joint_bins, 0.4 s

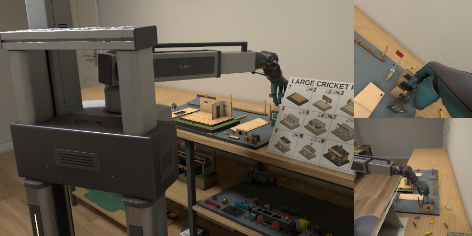R joints 31 86 162 6 -49 -10, 705 -362 115, 0 0 -100, 92 -40 0, 15, tips 14 32 122, 24 62 123, 7 63 123, -9 32 79, -18 32 70. Torso joints 715. Base. Camera -1029 -689 550, 87 41 -27, 42 -91 -5

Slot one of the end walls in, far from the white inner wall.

129 127 130 129 129 127 41 128 128 128 128 128 128 128 128 128 128 128 128 128 128 128 128 128 128 128
